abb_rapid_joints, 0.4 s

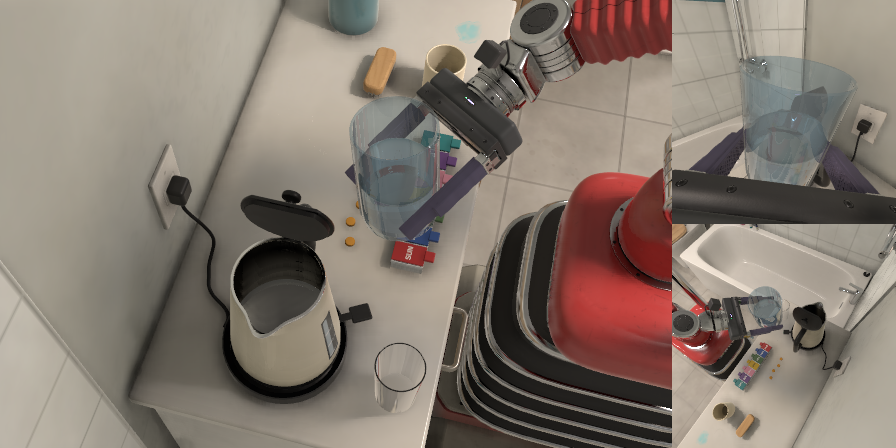R joints -3 -19 140 88 46 78, 441 216 292, 55 74 -38, 75 -64 -17, 99. Camera 365 727 1135, 13 -48 -87, -97 -25 0
MoveAbsJ [-2.7,-19.3,140.4,88.3,45.9,78.4], vmax, fine, tool0;
g_MoveTo 99.3;

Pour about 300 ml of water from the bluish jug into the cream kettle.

MoveAbsJ [-17.5,-12.8,138.0,95.6,46.2,87.3], vmax, fine, tool0;
g_MoveTo 89.4;
